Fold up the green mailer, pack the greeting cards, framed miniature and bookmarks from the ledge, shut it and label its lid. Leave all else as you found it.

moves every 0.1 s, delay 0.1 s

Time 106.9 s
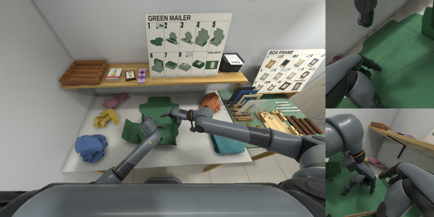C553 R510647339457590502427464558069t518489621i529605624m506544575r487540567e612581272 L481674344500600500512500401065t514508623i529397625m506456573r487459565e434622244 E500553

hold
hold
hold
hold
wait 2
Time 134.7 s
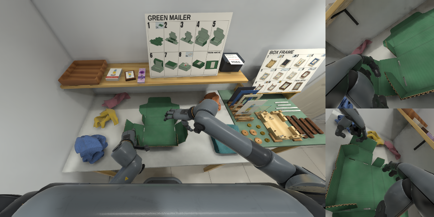C553 R516640327500600500413500549096t517470613i531621614m506623615r481621612e600604257 L457655309498600505529506404025t517482607i526426609m506456575r487460567e420611204 E500553

R466538498t500510505i499488508m500487508r501488507
R477548499i499494503m500495503r500496503 L501505499
R486553499i499495503m500495503r500496502 L502513498e498499500
R493551500t500502501i500498501r500498501 L502519497500499500500e498499499
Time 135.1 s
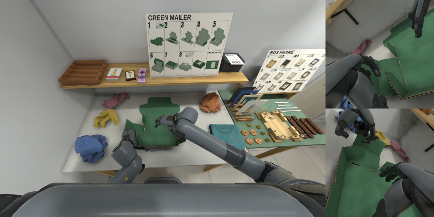C553 R502657326500600499412501548096t517483620i529608622m506610623r482610620e590611258 L457657308498600505529506404025t517482607i526426609m506456575r487460567e420611204 E500553

R497543501t500504502 L500521497
R500534501t500505501i500494502m500497501 L500521498500499499500
R501525501t500501500i500502499m500499500 L501520498
R501515500t500501500m500501500 L501514498500499500500
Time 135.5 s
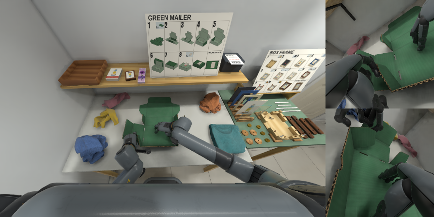C553 R500673327499600500412499548096t517487622i529601625m506607624r482608621e587613257 L458666307498600505530505405025t517482607i526426609m506456575r487460567e420611204 E500553

Rt500499500
Ri501506498 L499502501
Ri501507497 L499501502500500500500
hold
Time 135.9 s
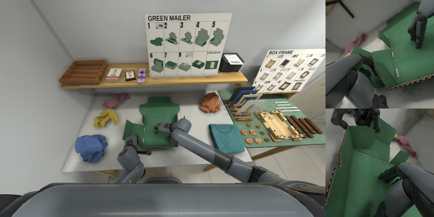C553 R500674328498600502412497548096t517487621i529604624m506606624r482608621e587613256 L458668307498600505531506405025t517482607i526426609m506456575r487460567e421611204 E500553

Ri500502499m500503501
hold
Ri500502499
Rm500504501
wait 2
Rm500505501
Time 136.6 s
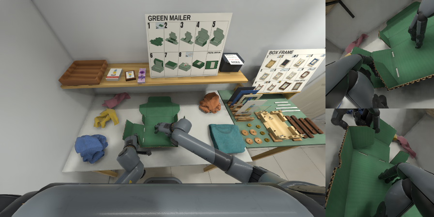C553 R500674328497600503412496548096t517487622i529603625m506606625r482608621e587613257 L458668307498600506531506405025t517482607i526426609m506456575r487460567e420611204 E500553

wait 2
Rt500500499
Rm500506500
hold
Rt500502500 L504502502501501500500t500499500
Rt500500501i500502499m500502500 L512503501504503501500
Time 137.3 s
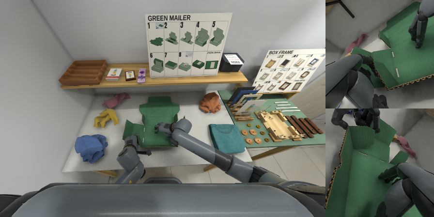C553 R500674328497600503412497548096t517487620i529603625m506607625r482608621e587613256 L458668307498600506531506405025t517482607i526426609m506456575r487460567e421611204 E500553

Rt500503502i501500500m500499500 L518503502505505501500t500500501
Rt500508503i500498501m500497501 L520501505504505501500
Rt500509502m500498501 L518499509501507500500t500499500i500501500
Rt500506502i500501500m500499501 L517498512497512499500t500496499i500503499m500500499r500500499
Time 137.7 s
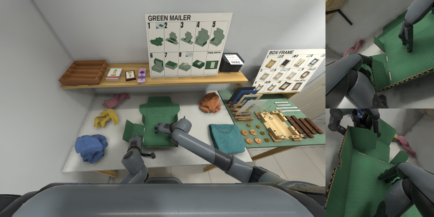C553 R500674328498600502412497548096t517487622i529601625m506606624r482608621e587613257 L466669308497599512524513404025t517482608i527426609m506456575r487460567e423612206 E500553

Ri500502499m500499501 L514498513495514499500t500492498i499507498m500500497r500500497
Rt500503501i500503499m500499501 L511498511496513500500t501486497i499512496
Rt500502501m500500501 L508498508497512500500t502486497i499512496m500500497r500500497
R503511499t500502501 L507499506498511499500t502489497m500500497r500500497
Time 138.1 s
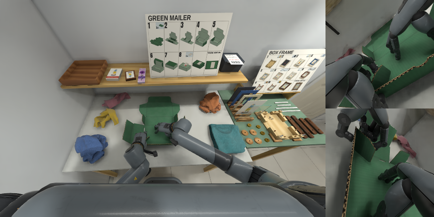C553 R500674328498600502412497548096t517487622i529602625m506606624r482608621e587613256 L471668312499600507505507400013t517475606i526435606m506456572r487460564e419614213 E500553

Rt500501501i500503499 L507499506498512499500t502492498i500502500m500500497r500500497e485499515
Rm500501501 L507499506499514500500t502491497i500502500m500500497r500500497e482497516
L507499505499514500500t502492497i500501500m500500497r500500497e482496515
L507500504499514500500t503488494i500504498m500500497
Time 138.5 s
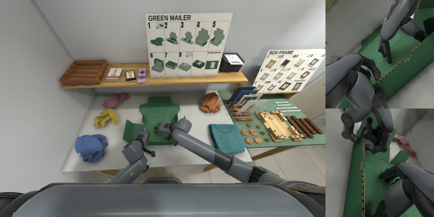C553 R500674328498600502413497548096t517487622i529605624m506606624r482608621e587613257 L474667313500600505486505401008t517472607i525440604m506454569r487460560e412613219 E500553

Rt500501501i500501500 L506500505500512500500t502490495i500502499m500500497r500499498
L503500505500507499500t502482493i499509498m500500497r500499498
L502500505500502499500t502485494i500507499m500500497
Lt501488496i499504500r500499499
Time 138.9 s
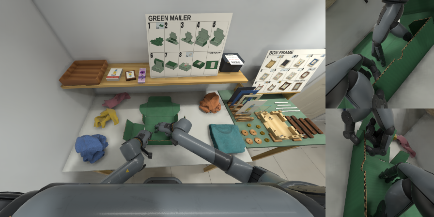C553 R501674328498600502413497549096t516487622i529605624m506606624r482608621e587613257 L475667314501600504472504404006t518471608i525442605m506454566r487459557e408612223 E500553

Lt501490496i500502500m500501498
Rt501500500 L500502504500497500500t501494498i500501500m500500499
L497501503501490500500t500499500i500500499m500500501r500501500
L495501503501485500500t500501500i500499500
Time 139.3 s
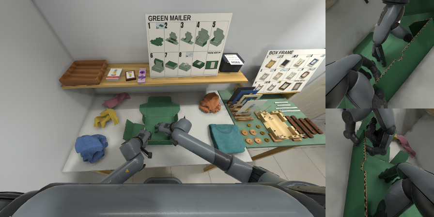C553 R500674328498600502413497549096t516487622i529605624m506607624r482608621e587613257 L475667314501600504476504403006t517471608i525443606m506454563r487458557e410612221 E500553

R502511498 L493501502501483500500t500502500i500498500
L491501501500483500500t500500499i500499500
L490501501500484500500t500501500
L490500502501486500500t499506501i500495500r500500501
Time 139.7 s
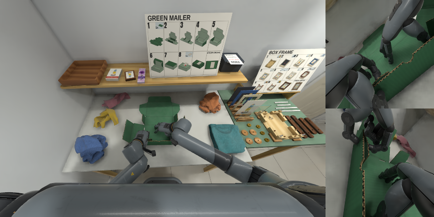C553 R500674328498600502413497548096t517487622i529605624m506607624r482608621e586613257 L472667314500600505501505400009t518473608i525441606m506454565r487459557e418615215 E500553

L490500502500487500500t499511500i501485502m500501505r500501505
L488500500501487501500t499505499i501490502r500501505
L485499496503487501500t500507498i501489502m500500505r500501506
L484495494503488501500t500503499i500495501m500501505r500500505e503495486
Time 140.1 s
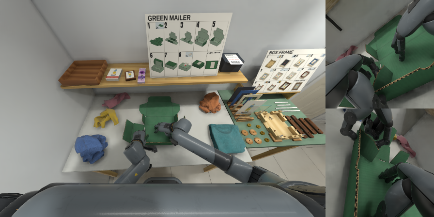C553 R500674328498600502413497548096t517487622i529604624m506606624r482608621e586613256 L467667313498600507520507402022t517481608i526429607m506455569r487460561e423615210 E500553

L485490494501492500500t500502500i500497501e498495489
L487483498499498500500t500500501m500501503r500500502e493496494
L489471504498507501500t500499500r500500501
L492468510497513501500t500501500i500498500m500500501r500500501
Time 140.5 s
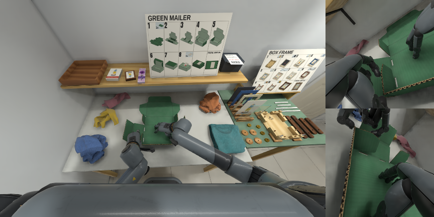C553 R500674328498600502413497549096t517487622i529604624m506606624r482608621e586613257 L461660311498600508528509404026t517483608i527425609m506456574r487460566e420612208 E500553

L496478513497517501500
L499488515497518502500t500502500i500497500
L500491515498518502500
L500492515498518502500t500503502i500497502
